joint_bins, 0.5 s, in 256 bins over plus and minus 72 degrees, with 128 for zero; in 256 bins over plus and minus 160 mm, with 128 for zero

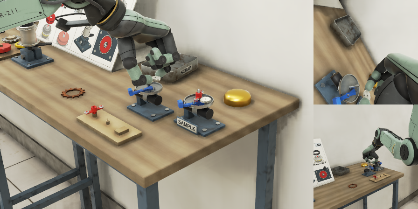R joints 40 10 92 9 -60 -45, 550 -366 76, 0 -36 -93, 100 -7 3, 7, tips 22 37 129, 24 73 130, 8 53 88, -13 49 79. Torso joints 737. Camera -194 -957 484, 70 56 -43, 61 -79 -5

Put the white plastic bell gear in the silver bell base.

128 129 124 133 131 121 14 128 128 128 128 128 128 128 128 128 128 128 128 128
